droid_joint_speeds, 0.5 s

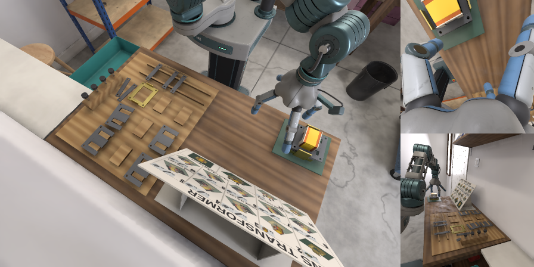R joints 12 -83 35 80 0 65 137, 371 394 121, -1 -1 -100, 42 -91 0, 136, tips 0 -77 157, 125 0 138, 0 77 157, -124 0 138. Torso joints 590. Base. Camera 758 335 617, -37 -21 -91, -51 86 1

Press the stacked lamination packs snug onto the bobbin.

[-0.66, 0.58, 0.44, -0.69, -0.02, 0.25, 0.74, 0.16, 0.000, 0.000, 0.000, 0.000, 0.000, 0.000, 0.000, 0.000, 0.000, 0.000, 0.000, 0.000, -0.005, 0.000, 0.000, 0.000]
